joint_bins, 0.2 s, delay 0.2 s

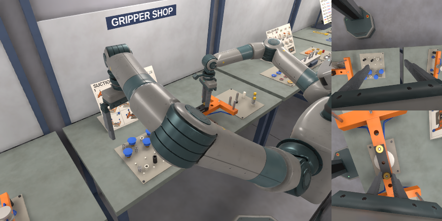R joints 106 27 -105 92 -76 82 -1, 643 -125 140, 0 0 -100, 89 -46 0, 35. L joints -23 132 31 88 128 -92 18, 544 472 375, 0 0 -100, 0 100 0, 128. Torso joints 680. Base. Camera 9 785 887, 59 -55 -59, -69 -73 -2

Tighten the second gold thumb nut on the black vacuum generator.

123 129 135 128 123 133 43 69 128 128 128 128 128 128 128 255 128 128 128 128
